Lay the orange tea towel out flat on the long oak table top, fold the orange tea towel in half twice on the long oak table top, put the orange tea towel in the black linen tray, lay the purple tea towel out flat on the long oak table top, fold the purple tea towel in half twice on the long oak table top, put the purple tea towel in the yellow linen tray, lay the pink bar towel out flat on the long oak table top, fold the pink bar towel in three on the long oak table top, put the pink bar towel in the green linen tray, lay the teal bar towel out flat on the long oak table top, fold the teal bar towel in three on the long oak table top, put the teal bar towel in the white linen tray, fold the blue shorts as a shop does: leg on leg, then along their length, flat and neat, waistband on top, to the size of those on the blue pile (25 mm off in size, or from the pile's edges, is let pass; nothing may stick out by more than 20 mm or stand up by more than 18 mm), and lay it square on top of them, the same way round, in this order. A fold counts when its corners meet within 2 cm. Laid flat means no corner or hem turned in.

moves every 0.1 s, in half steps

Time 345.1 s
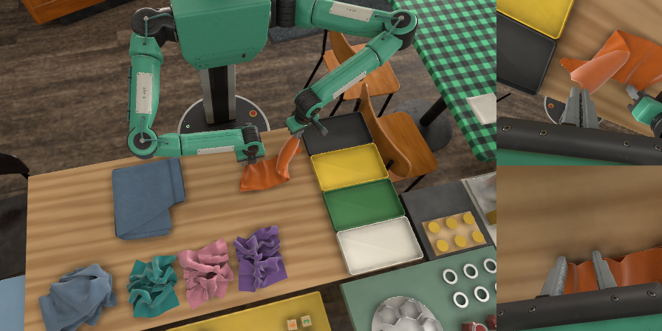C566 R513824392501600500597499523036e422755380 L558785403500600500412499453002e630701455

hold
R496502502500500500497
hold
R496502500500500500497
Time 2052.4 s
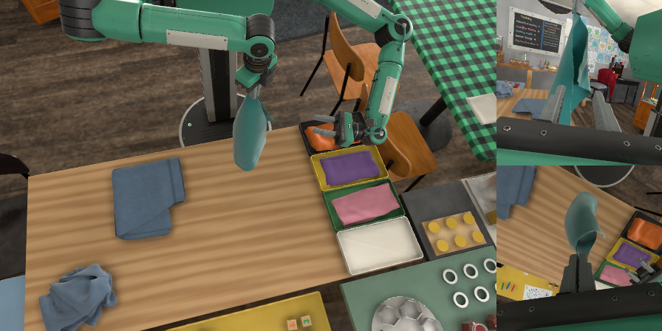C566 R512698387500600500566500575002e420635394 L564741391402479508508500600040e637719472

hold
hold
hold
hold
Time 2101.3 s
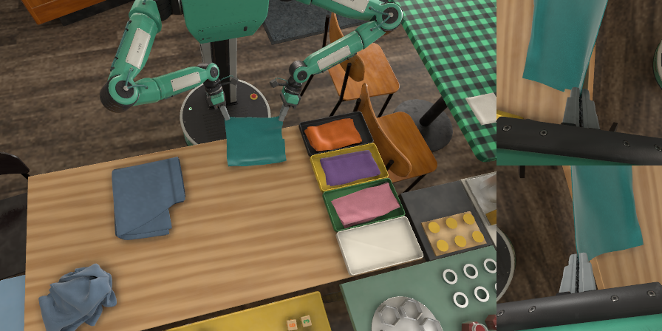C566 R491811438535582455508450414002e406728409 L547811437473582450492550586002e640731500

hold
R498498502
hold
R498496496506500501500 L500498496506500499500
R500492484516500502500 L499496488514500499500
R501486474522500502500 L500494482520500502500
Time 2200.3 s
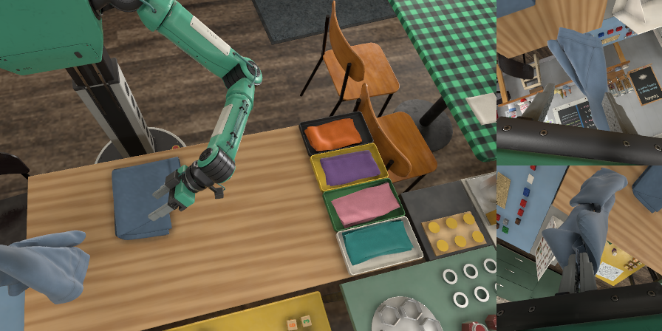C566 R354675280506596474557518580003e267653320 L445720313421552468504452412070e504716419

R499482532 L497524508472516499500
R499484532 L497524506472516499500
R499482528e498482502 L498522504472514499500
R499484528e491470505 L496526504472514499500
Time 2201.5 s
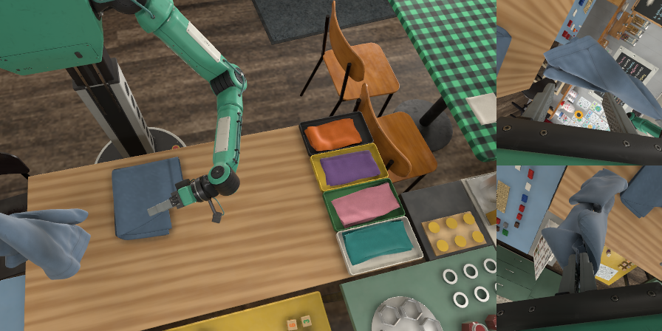C566 R354666297506596474557518580003e263641323 L443737315410533471480410461070e493730424

R499486530 L495526506472514499500
R499484530500498500500 L495526506472516499500
R501484530 L497526506472516499500
R501484530e500478504 L497524506472516499500
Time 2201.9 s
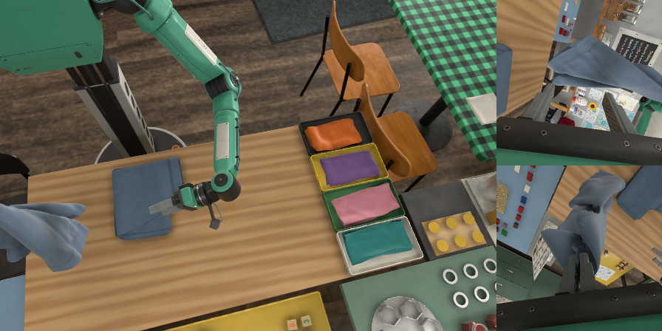C566 R354664303506596475557518581003e262639323 L442743316407528475476404483070e489733423

R499484526e495466510 L495522506474514499500
R498488518e495476508 L498512504484508498500
hold
L500498502
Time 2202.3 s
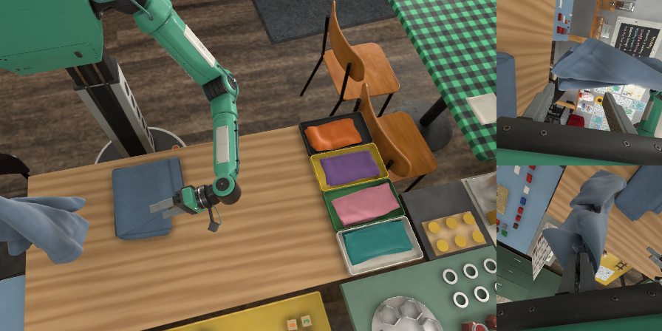C566 R354662306506597475557518581003e261634325 L442745316406526477475403494070e486734422

hold
hold
hold
hold
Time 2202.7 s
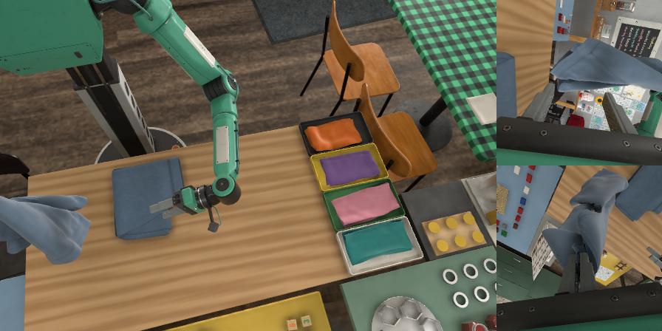C566 R354662305506597475557517581003e261635325 L442745316406526477475403494070e487734422

R498498504
hold
hold
hold
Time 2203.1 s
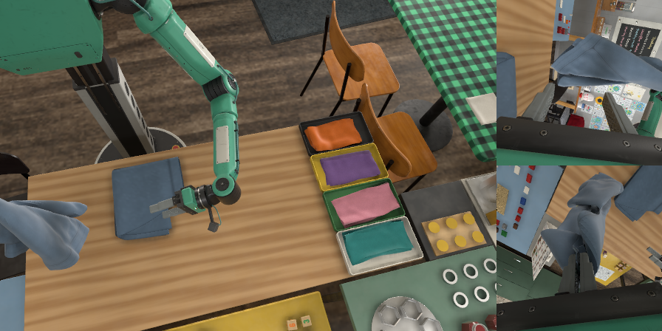C566 R354663305506597475557517581003e261635325 L442745316406526477475403493070e487734422

hold
hold
hold
B499502500
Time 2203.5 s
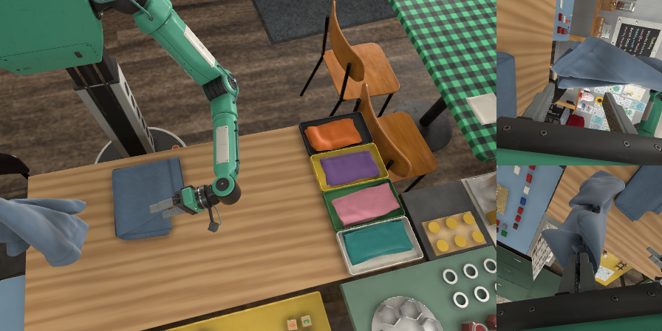C566 R354663305506597475557517581003e261635325 L442745316406526477475403493070e487734422

B496508500
B493515500
B489523500
B486530500
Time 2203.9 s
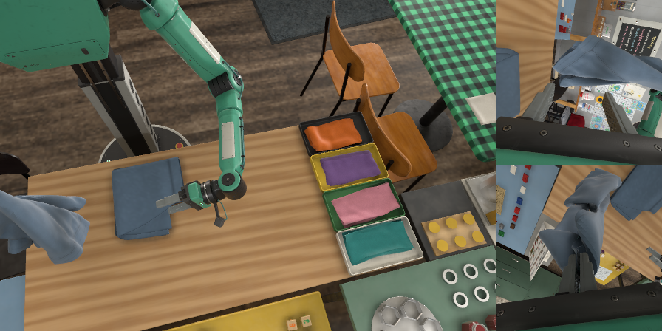C566 R359663310507597475557517581003e266635329 L447745321406526477474404493070e492734426

B482536500
B480542500
B477548500
B475552500
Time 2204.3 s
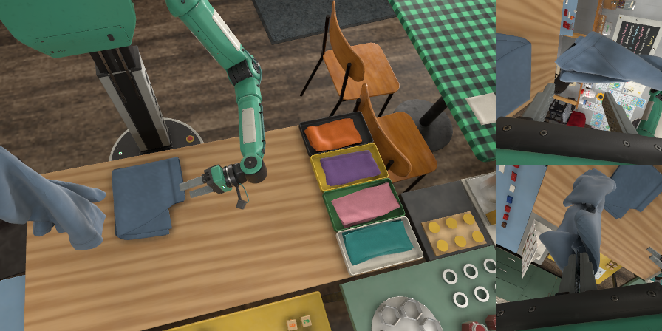C566 R376663324506597475557517581003e281635341 L464745334406526477475404493070e507734439

B473556501
B471560501
B470562500
B469564500
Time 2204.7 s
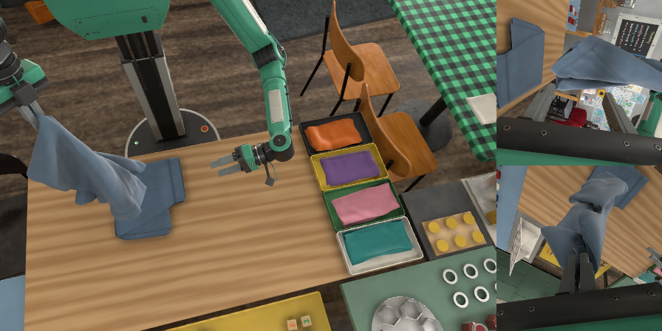C566 R399663342506597475557517581003e303635359 L486745353406526477475403493070e528734457

B469566500
B469565500
B470564500
B470562501
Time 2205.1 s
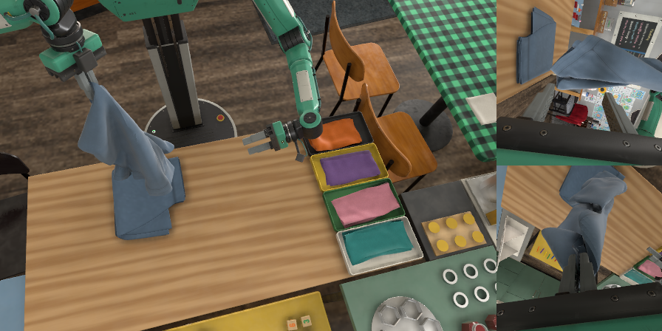C566 R423663362506597475557518581003e327635379 L511745373406526477475403493070e552734476

B471559500
B473556500
B475553500
B477547501
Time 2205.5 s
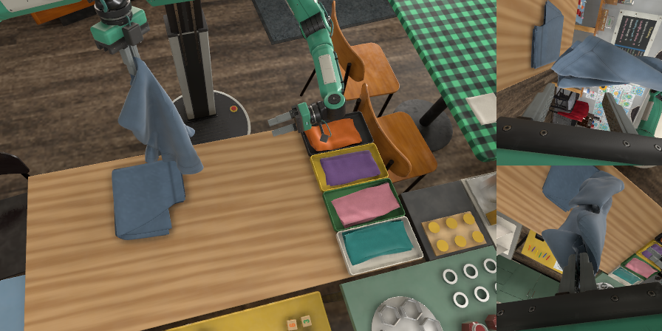C566 R443662379506597475557518581003e348635396 L531745390406526477475403494070e573734494

B480542501
B483536500
B486529500
B489522500
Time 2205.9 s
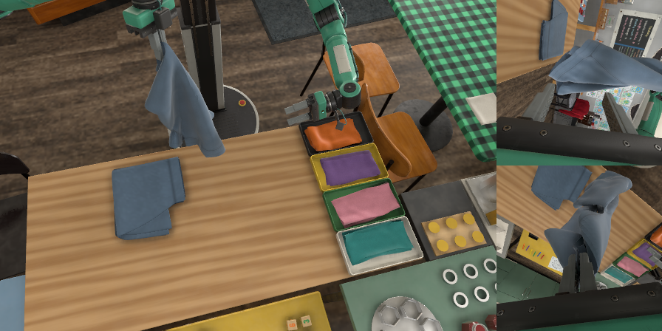C566 R456663389506597475556518581003e362635407 L544745400406526477475403493070e586734505

B493515500
B497508500
hold
hold
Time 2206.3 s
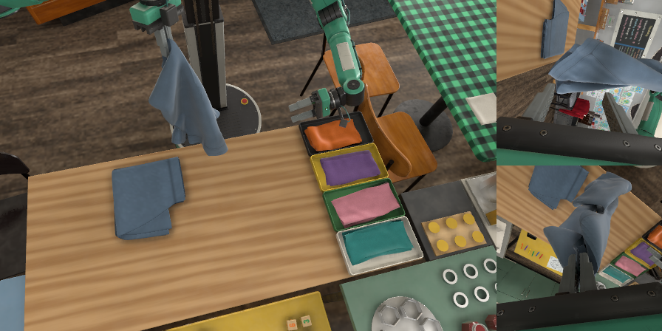C566 R458663391506597475556518581003e365635410 L546745402406526477475403493070e590734508

hold
hold
hold
hold
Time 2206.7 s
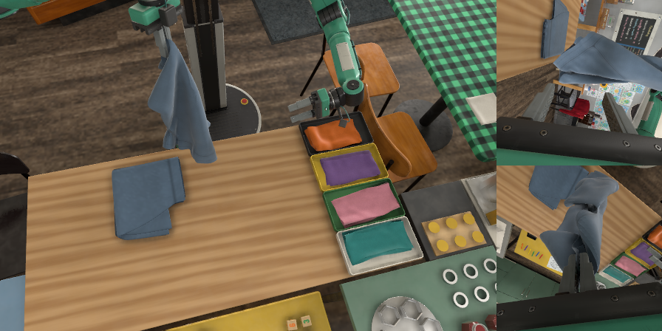C566 R458663391506597475556518581003e365635410 L546745402406526477475403493070e590734508

hold
hold
hold
hold
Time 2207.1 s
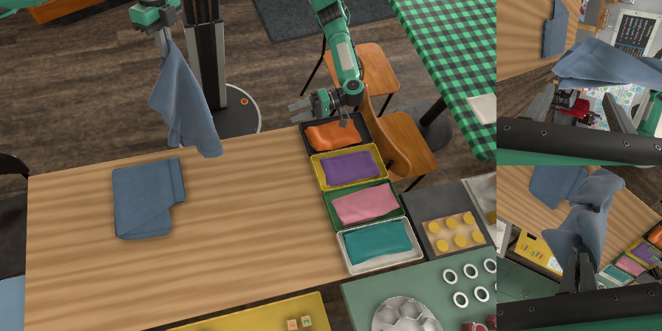C566 R458663391506597475556517581003e365635410 L546745402406526477475403493070e590734508

hold
hold
hold
hold
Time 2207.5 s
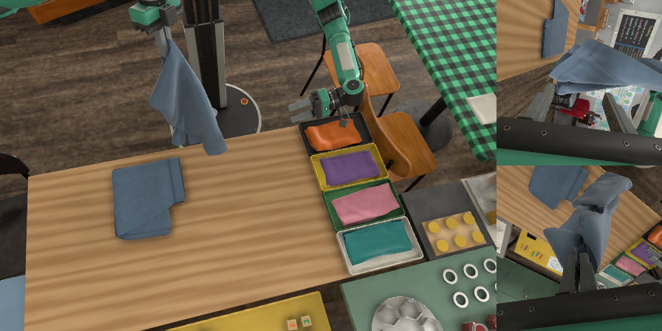C566 R458663391506597475556517581003e365635410 L546745402406526477475403493070e590734508

hold
hold
hold
hold
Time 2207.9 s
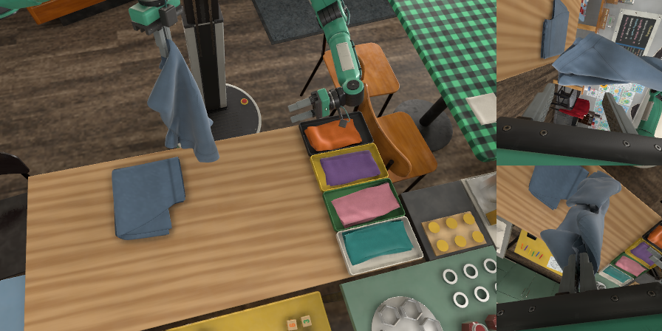C566 R458663391506597475556517581003e365635410 L546745402406526477475403493070e590734508

hold
hold
hold
hold
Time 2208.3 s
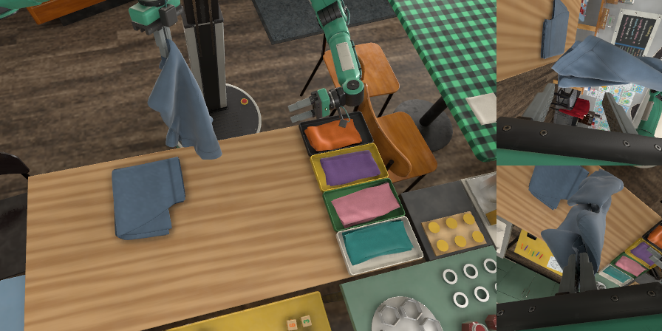C566 R458663391506597475556517581003e365635410 L546745402406526477475403493070e590734508

hold
hold
hold
hold
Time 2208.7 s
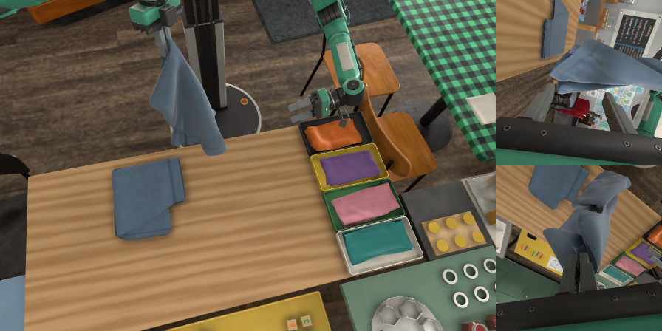C566 R458663391506597475556517581003e365635410 L546745402406526477475403493070e590734508

hold
hold
hold
hold
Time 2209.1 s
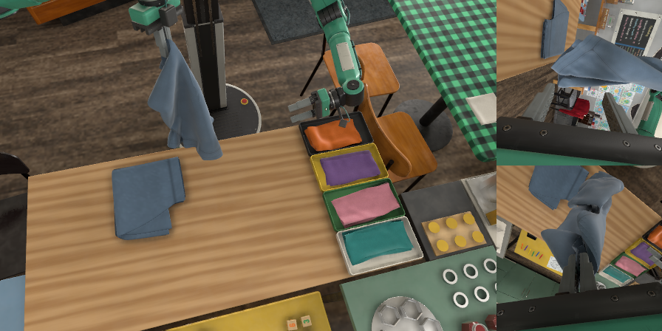C566 R458663391506597475556517581003e365635410 L546745402406526477475403493070e590734508

hold
hold
hold
hold
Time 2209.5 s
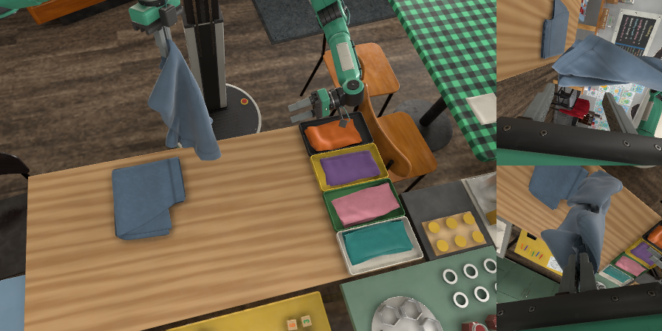C566 R458663391506597475556517581003e365635410 L546745402406526477475403493070e590734508

hold
hold
hold
hold
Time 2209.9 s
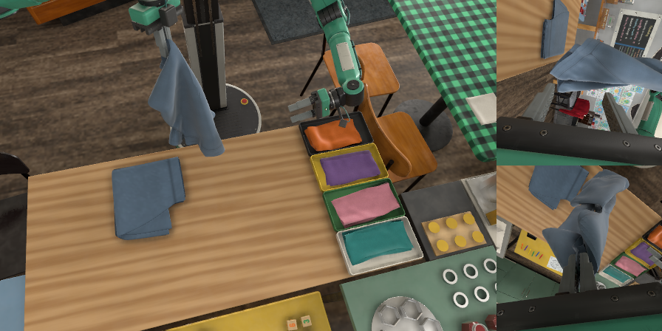C566 R458663391506597475556517581003e365635410 L546745402406526477475403493070e590734508

hold
hold
hold
hold
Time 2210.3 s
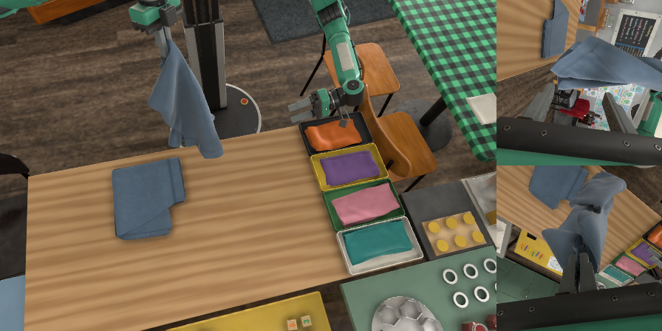C566 R458663391506597475556517581003e365635410 L546745402406526477475403493070e590734508

hold
hold
hold
hold
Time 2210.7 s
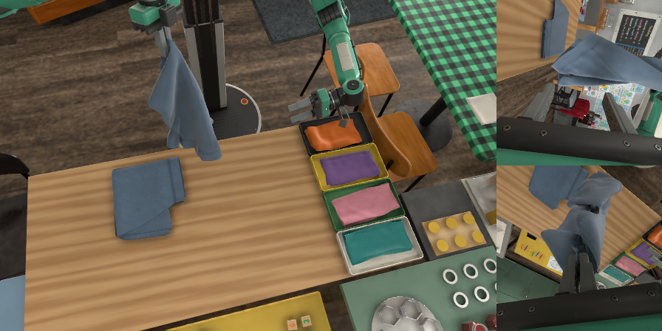C566 R458663391506597475556517581003e365635410 L546745402406526477475403493070e590734508

hold
hold
hold
hold
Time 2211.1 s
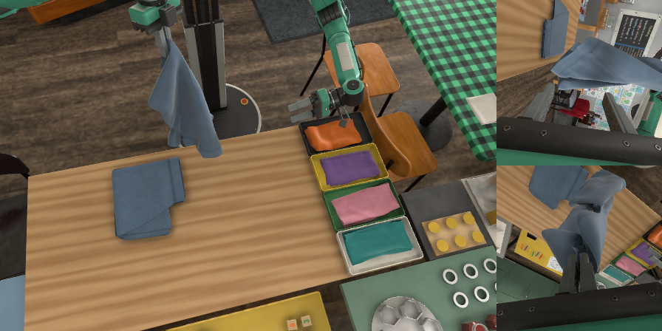C566 R458663391506597475556517581003e365635410 L546745402406526477475403493070e590734508

hold
hold
hold
hold
